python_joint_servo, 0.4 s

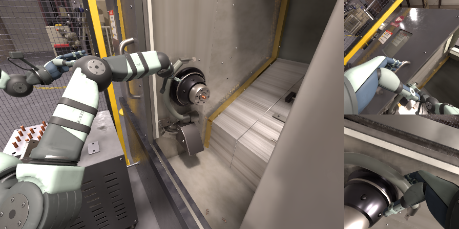R joints 132 -11 -42 64 -42 11 -41, 748 -252 1256, 75 -38 -53, 53 84 14, 81, tips 13 -10 103, 18 90 104, 3 89 105, -11 90 102. L joints 143 31 83 135 65 57 86, 452 -1 1392, 49 -85 17, -85 -51 -14, 81, tips 13 10 103, 18 -89 104, 3 -89 105, -11 -90 102. Torso joints 780. Camera -12 -493 1513, 82 27 -51, 31 -95 0
right.servo_j([2.296, -0.183, -0.740, 1.110, -0.741, 0.193, -0.713])
right.gripper.move(0.081)
right.move_thumb(0.013, -0.010, 0.103)
right.move_index(0.018, 0.090, 0.104)
right.move_middle(0.003, 0.089, 0.105)
right.move_ring(-0.011, 0.090, 0.102)
left.servo_j([2.489, 0.547, 1.447, 2.364, 1.129, 0.998, 1.509])
left.gripper.move(0.081)
left.move_thumb(0.013, 0.010, 0.103)
left.move_index(0.018, -0.089, 0.104)
left.move_middle(0.003, -0.089, 0.105)
left.move_ring(-0.011, -0.090, 0.102)
torso.move(0.780)

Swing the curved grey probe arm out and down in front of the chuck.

right.servo_j([2.337, -0.226, -0.744, 1.245, -0.703, 0.267, -0.724])
right.gripper.move(0.079)
right.move_thumb(0.013, -0.004, 0.104)
right.move_index(0.018, 0.089, 0.104)
right.move_middle(0.003, 0.083, 0.105)
right.move_ring(-0.011, 0.083, 0.102)
left.servo_j([2.495, 0.538, 1.447, 2.365, 1.144, 0.995, 1.528])
